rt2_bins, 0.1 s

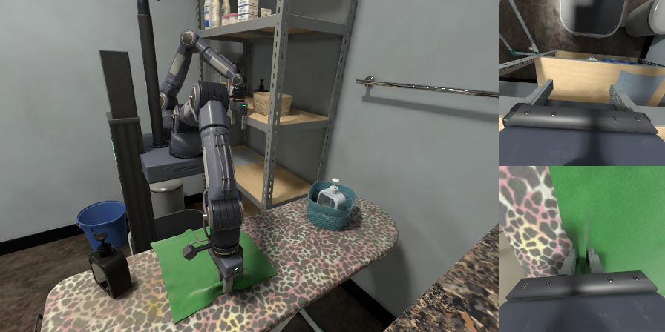R -40 -728 655, 0 0 -100, 0 100 0, 23. L 374 -48 892, 0 0 -100, 0 100 0, 110. Camera -237 -1126 1197, 50 77 -41, 85 -53 4

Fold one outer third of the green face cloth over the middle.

0 128 127 128 127 128 128 224 128 128 128 128 128 128 0
